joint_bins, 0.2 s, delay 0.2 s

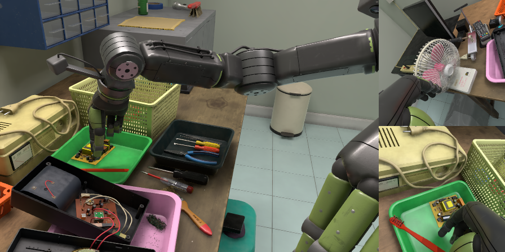R joints 59 47 -34 60 31 -96 98, 575 -535 72, 25 21 -94, -15 -96 -25, 17, tips 15 24 124, 15 69 126, 6 43 75, -10 40 66, -21 39 59. L joints 107 12 -89 93 -110 88 -99, 511 -38 243, 0 0 -100, -100 0 0, 96, tips 15 12 123, 21 -106 124, 4 -106 125, -13 -107 122, -28 -104 102. Torso joints 305. Camera 715 37 437, -48 -74 -47, -85 53 4

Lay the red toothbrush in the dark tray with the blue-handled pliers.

128 128 128 128 128 128 128 46 128 128 128 128 128 128 128 128 128 128 128 128 128 128 128 128 128 128 128 128 128 128 255 128 128 128 128 128 128 128 128 128 128 128 128 128 128 128 128
